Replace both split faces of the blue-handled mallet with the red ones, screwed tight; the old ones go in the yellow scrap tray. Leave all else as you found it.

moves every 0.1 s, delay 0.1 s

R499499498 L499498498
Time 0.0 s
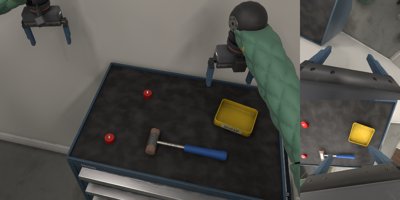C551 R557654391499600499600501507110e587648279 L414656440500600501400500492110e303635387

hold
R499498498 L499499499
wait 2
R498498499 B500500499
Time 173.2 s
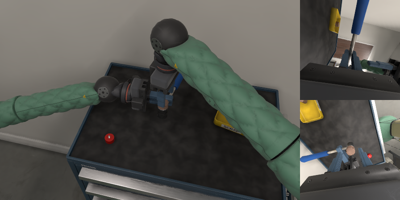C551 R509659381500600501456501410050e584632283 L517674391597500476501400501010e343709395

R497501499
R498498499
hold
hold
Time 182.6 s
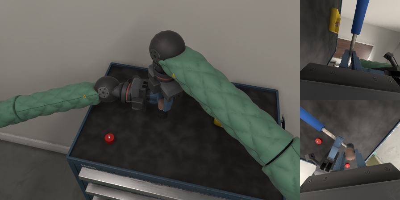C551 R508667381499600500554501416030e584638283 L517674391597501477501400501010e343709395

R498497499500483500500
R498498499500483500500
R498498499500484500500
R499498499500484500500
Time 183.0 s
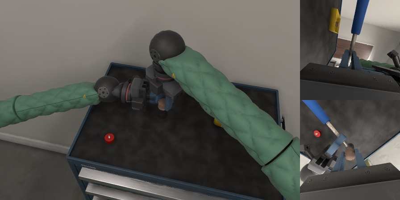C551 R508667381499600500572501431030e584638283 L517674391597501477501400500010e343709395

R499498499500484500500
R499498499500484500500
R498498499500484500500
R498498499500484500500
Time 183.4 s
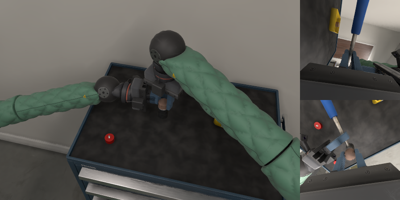C551 R509667380498600500586501449030e584639283 L517674391597501477501400500010e343709395

R498498499500484500500
R498498499500483500500
R499498499500483500500
R499498499500487500500
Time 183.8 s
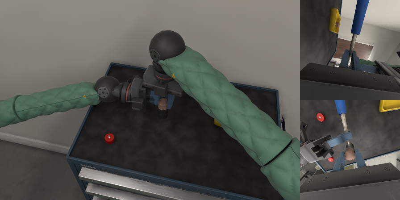C551 R509667380498600500596501471030e584640284 L517674391597501477501400501010e343709395

hold
hold
hold
R498498499500500500516
hold
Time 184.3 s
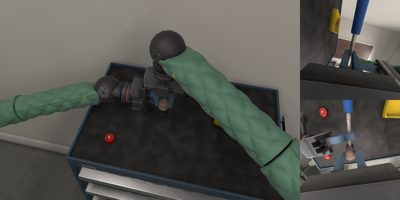C551 R509667380498600499598501479030e584640284 L517674391597501477501400500010e343709395

hold
hold
hold
hold
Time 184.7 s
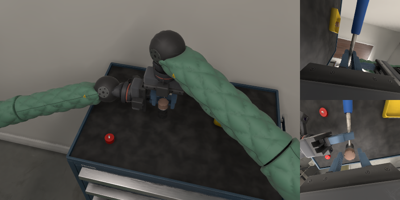C551 R509667380498600499598502479046e584640284 L517674391597500476501400501010e343709395

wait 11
R499499499500507500500
R499499499500519500500
R499498499500529500500
R498498500500532499500
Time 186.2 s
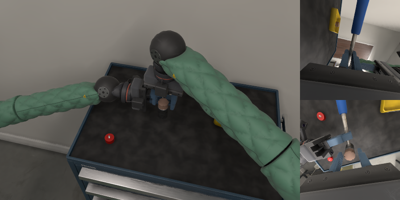C551 R509667380498600500590502457046e584640283 L517674391597500476501400501010e343709395

R498498500500532499500
R497498500500532500500
R498498499500533500500
R498498499500533500500
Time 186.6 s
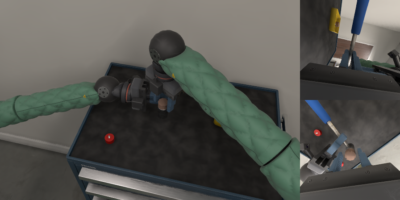C551 R508667381499600500561501421046e584640284 L517674391597500476501400501010e343709395

R499498499500533500500
R498498499500532500500
R498498499500532500500
R498498499500532500500
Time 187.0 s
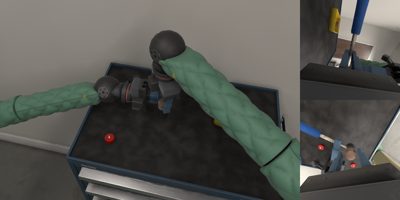C551 R508667381499600501519501402046e584640284 L517674391597500476501400501010e343709395

R498498499500532500500
R498498499500532499500
R498498499500533499500
R498499499501533500500
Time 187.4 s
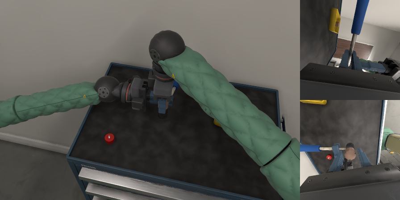C551 R508667382500600501473501404046e583640284 L517674391597500476501400501010e343709395

R499499499501532500500
R499498499500532500500
R499498500500533500500
R498498500500532500500
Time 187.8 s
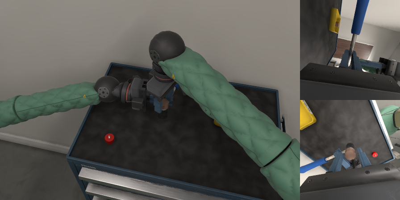C551 R508667383500600501433501426046e584640284 L517674391597500476501400501010e343709395

R499498499500533500500
R499498499500533500500
R498498499500532500500
R498498499500532499500
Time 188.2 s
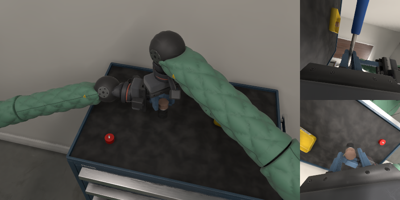C551 R509667383500600501407501464046e584640284 L517674391597500476501400501010e343709395

R498498499500533499500
R498498500500532500500
R498498500500532500500
R499499499500525500500
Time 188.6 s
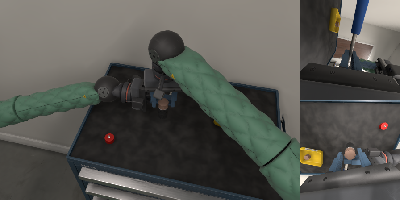C551 R509667383501600501400501509046e583640284 L517674391597500476501400501010e343709395

R499499499500514500500
hold
R498498499
hold
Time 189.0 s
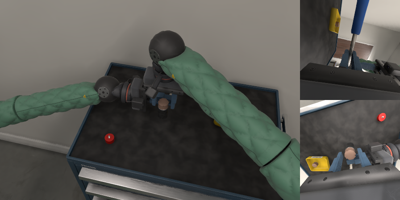C551 R510667383501600500402501522046e583641284 L517674391597500476501400501010e343709395

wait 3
R498498499500500500496
hold
hold
R499498499500500500496
hold
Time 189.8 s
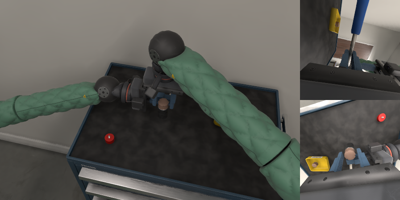C551 R510667383501600500402501522038e584641284 L517674391597500476501400501010e343709395

R498498499500500500496
hold
R498498499500500499496
hold
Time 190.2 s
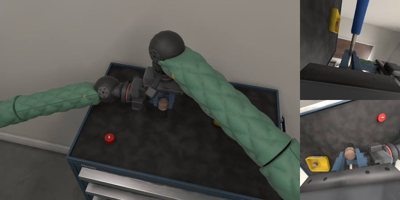C551 R509667383501600500402501522031e583641284 L517674391597500476501400501010e343709395

R499498500500500500496
hold
R499499499500500500496
hold
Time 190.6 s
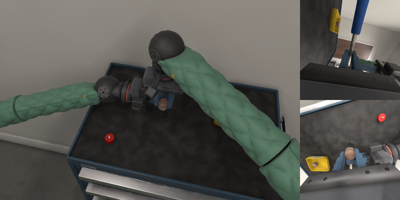C551 R510667383501600500402501522030e583641284 L517674391597501477501400501010e343709395

hold
hold
hold
hold
hold
hold
hold
R498498499
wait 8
R499498499500491500500
R499498499500475500500
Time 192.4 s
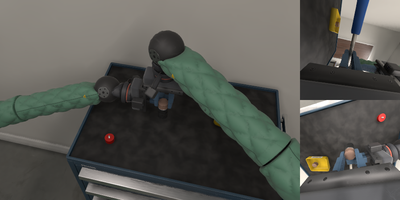C551 R509667383501600500402501517030e583641284 L517674391597501477501400501010e343709395

R499498499500464500500
R498498500500460500500
R498498500500459500500
R499499499501459500500
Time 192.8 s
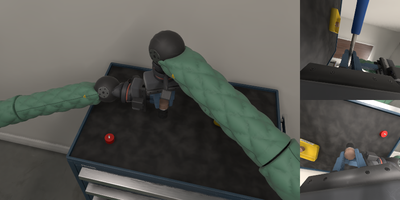C551 R509667383501600501406501465030e583642284 L517674392597501477501400501010e343709395

R499499499501459500500
R499498499500460500500
R499498499500459500500
R499498500500459500500
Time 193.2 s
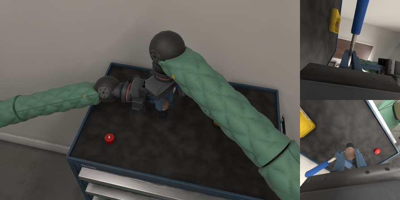C551 R508667382500600501442501419030e583643284 L517674391597501477501400501010e343709395

R498498499500459500500
R498498499500459499500
R498498499501460500500
R498498499500460500500
